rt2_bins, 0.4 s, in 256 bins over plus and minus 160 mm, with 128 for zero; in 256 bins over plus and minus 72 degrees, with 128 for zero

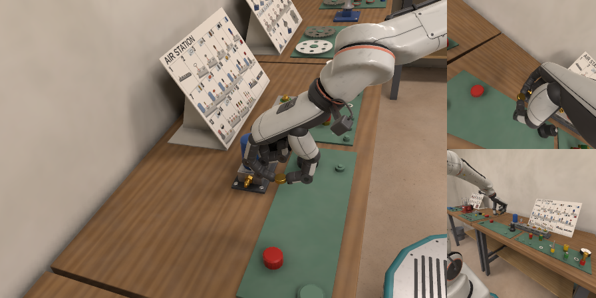R 562 260 98, 0 0 -100, 100 1 0, 8, tips 24 45 154, 25 85 157, 9 64 89, -14 61 80, -31 59 72. Base. Camera 396 801 598, 38 -72 -58, -92 -37 -13

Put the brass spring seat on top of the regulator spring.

0 160 67 146 128 128 128 255 128 128 128 128 128 128 128 128 128 128 128 128 128 128 128 128 128 128
